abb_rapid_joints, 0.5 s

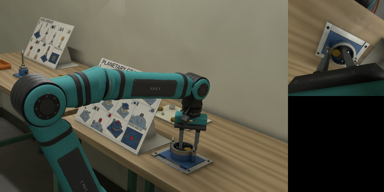R joints 67 -28 128 0 81 -47, 182 -281 66, 0 0 -100, 34 94 0, 42. Base. Camera -1027 165 696, 92 -21 -33, -20 -98 5
MoveAbsJ [66.7,-28.3,127.7,0.0,80.8,-46.7], vmax, fine, tool0;
g_MoveTo 41.5;
Set_base [0.0,0.0,0.0];

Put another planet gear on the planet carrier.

MoveAbsJ [63.1,-26.8,122.1,0.9,82.0,-42.8], vmax, fine, tool0;
Set_base [0.0,-0.2,0.0];
